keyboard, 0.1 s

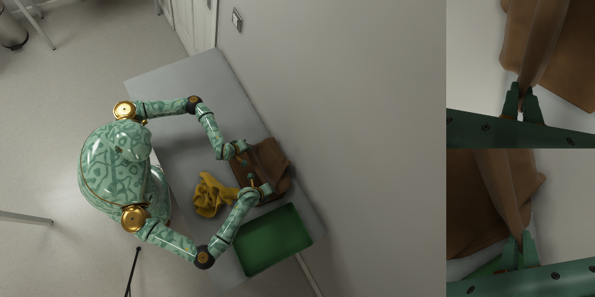R 305 1307 252, 62 71 32, 63 -70 33, 9. L 202 1305 454, 63 71 33, -63 71 -33, 9. Base. Camera 2224, 6 94 33, 100 -6 0

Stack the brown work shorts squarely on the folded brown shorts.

R> a5 f5 s3 x3 L> a5 f5 s2 x3
